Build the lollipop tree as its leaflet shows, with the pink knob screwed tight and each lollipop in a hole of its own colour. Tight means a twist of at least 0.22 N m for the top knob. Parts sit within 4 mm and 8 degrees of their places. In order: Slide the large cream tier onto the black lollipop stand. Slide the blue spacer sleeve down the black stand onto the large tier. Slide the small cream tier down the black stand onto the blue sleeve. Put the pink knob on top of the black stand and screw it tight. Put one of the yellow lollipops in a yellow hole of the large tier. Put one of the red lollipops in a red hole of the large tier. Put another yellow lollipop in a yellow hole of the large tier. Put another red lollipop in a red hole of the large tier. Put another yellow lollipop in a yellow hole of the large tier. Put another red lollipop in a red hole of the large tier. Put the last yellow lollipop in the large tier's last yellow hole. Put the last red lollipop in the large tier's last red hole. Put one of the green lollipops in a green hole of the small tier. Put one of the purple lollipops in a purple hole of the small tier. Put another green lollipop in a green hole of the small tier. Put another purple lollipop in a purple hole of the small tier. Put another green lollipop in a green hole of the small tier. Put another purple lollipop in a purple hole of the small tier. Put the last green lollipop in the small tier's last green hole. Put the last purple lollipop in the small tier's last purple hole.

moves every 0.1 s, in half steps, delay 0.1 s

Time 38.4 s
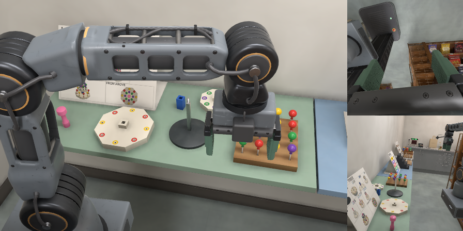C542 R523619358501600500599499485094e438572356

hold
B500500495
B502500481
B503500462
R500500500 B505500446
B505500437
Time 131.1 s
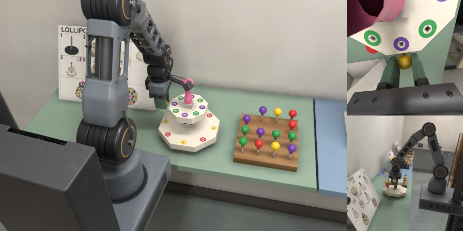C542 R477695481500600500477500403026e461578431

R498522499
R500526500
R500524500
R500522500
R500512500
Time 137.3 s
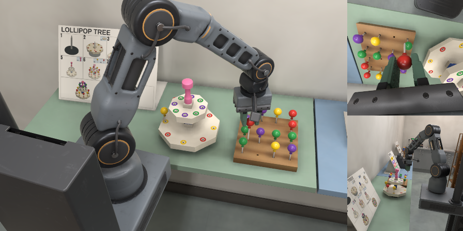C542 R543680442500600498401500488026e482579414

R426488514501422503500
R420492517501420503500
R408496522502420504500
R397498525502420504500
R393500527501420503500
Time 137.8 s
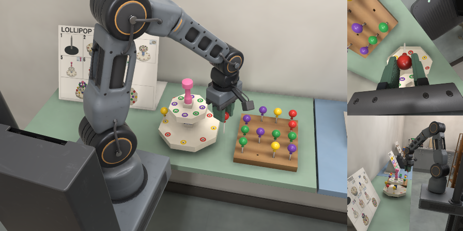C542 R523678446500600498432499427026e468574411

R395502528501420503500
R400502527501420503500
R407504526502420504500
R418506523502424504500
R427510524501430503500
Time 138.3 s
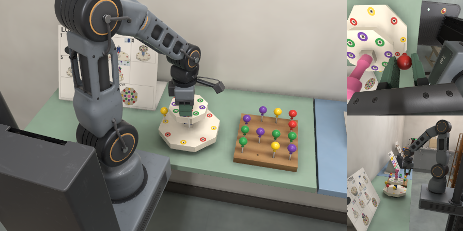C542 R496678453500600499499499400026e455572405

R430518528502448501500
R436528534502464501500
R461544535502472501500
R488554535502472501500
R501552526501482503500
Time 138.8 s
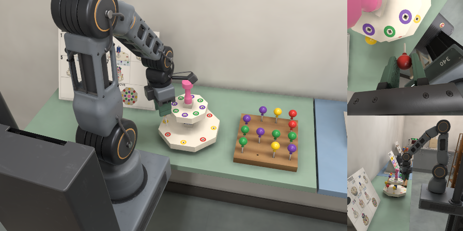C542 R479684460500600499543499410026e455572409

R503542514500492500500
R501524505
hold
hold
hold
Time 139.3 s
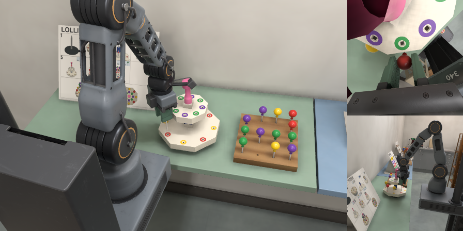C542 R479693464500600500551499414026e459574419

R501506498
R502512497501500503500
R500516496
R499518497502500501500
R501522498
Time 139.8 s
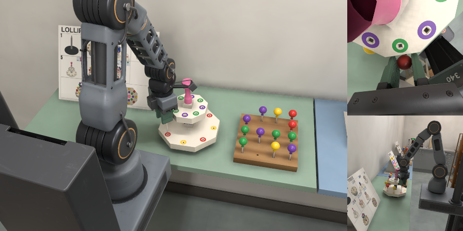C542 R480695463499600500551500414026e460575421

R500524500
R500526500
R500522500
R500514500
hold
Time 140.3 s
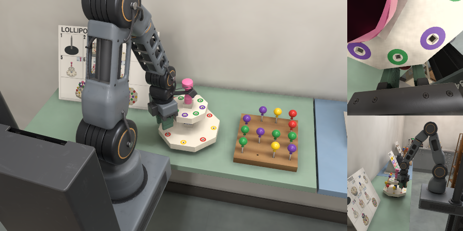C542 R480702463499600500551501414026e463577426

hold
hold
R500500500500500500515
R500500500500500500509
hold
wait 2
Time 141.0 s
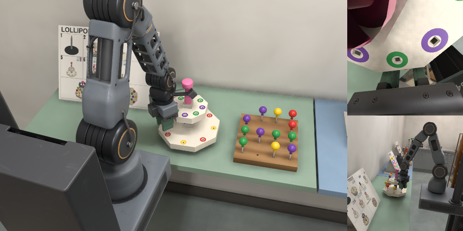C542 R480702463499600500551501414031e463577427

hold
R500490500
R500474500
R501452498
R504432498
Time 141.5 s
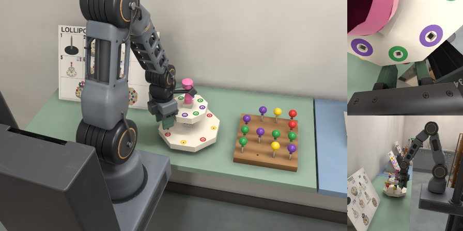C542 R480698463499600500551501414035e462576425

R517428487500502500504
R538440467500508500500
R565456453497516501500
R590470447497518501500
R603482452497522501500
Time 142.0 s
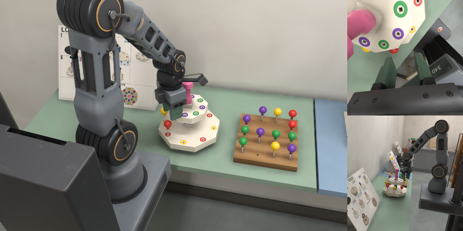C542 R490683456499600500545501411039e456572408

R605496460498528499500
R607508469497534498500
R613516474497540498500
R618522477497542498500
R620528483497538498500
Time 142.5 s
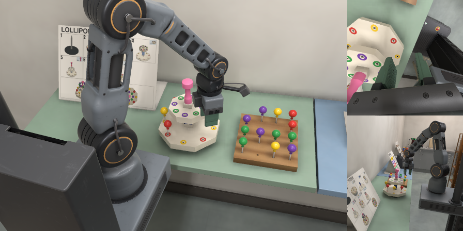C542 R518683447499600499517499401039e467574412

R620532486497534498500
R620534486497532498500
R620534486498530496500
R618534486499528497500
R605536488499524497500
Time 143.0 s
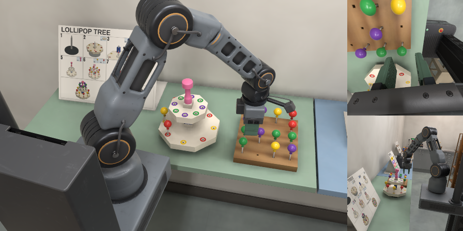C542 R550691443499600497487497401039e490584418

R583536489499518497500
R555542493499512497500
R531550495
R516554496
R507546497
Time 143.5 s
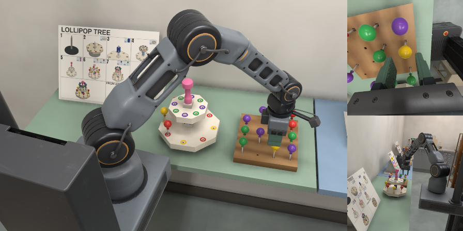C542 R566702441499600497476497403039e505596420

R503532499
R500514500
hold
hold
hold
R497500501499500502495
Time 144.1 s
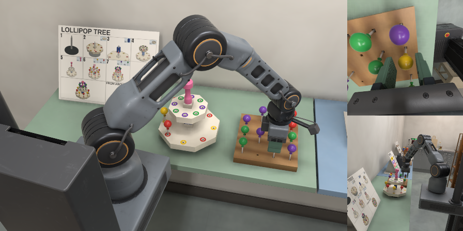C542 R566707441500600497476497403039e508600420

R493500500499500502482
hold
hold
hold
hold
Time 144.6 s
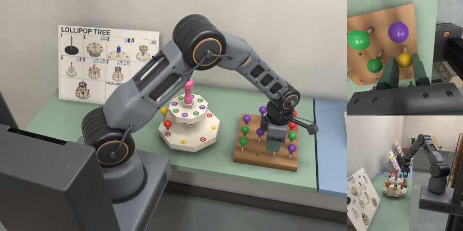C542 R565707441499600496476496403027e507600421

hold
R500496500500500500494
R500480500
R497462501500498500500
R489442503500494500500
R474432508500488500500
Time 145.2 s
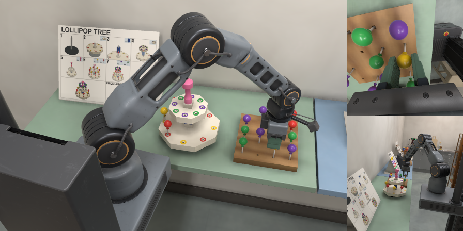C542 R565703441499600496476496403026e506598420

R444428511500472500500
R416432515501454503500
R398440518502438504500
R391448519502426504500
R391462519502420504500
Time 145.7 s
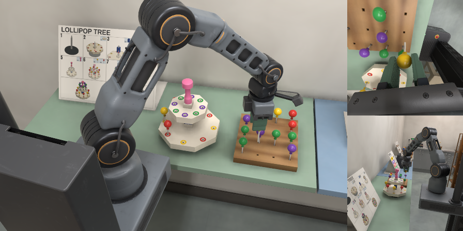C542 R549686444500600497509497400026e489583417

R391476519502420504500
R390492520502418504500
R387504521502418501500
R383522521502420501500
R381536520502426504500
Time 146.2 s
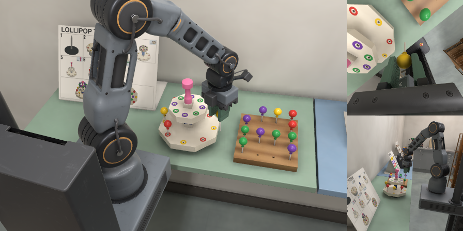C542 R520680449501600498573498432026e468574412

R394542518502438504500
R414542516502452501500
R443540510502472501500
R471536506
R490522501
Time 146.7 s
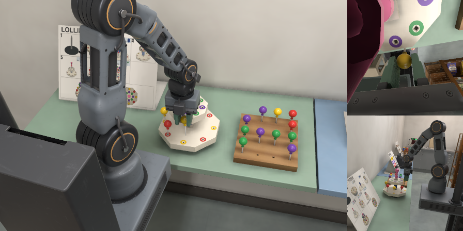C542 R495690453501600500597499475026e462573413

R497508501500498500500
hold
R500500500500500500500
hold
R501506498
